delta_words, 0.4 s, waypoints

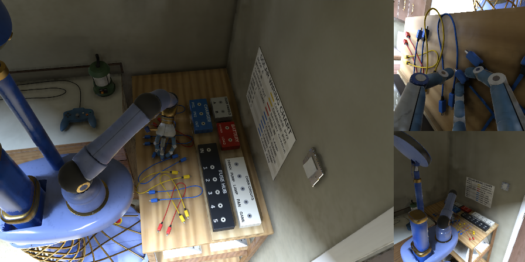R -101 1297 745, -11 71 -69, 12 70 70, 24, tips 0 -20 146, 18 10 147, -18 10 147. Base. Camera 2098, 3 83 56, 100 -4 0

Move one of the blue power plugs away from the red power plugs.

R down 4 close 12t500506500i494498500m506496500 B500500500
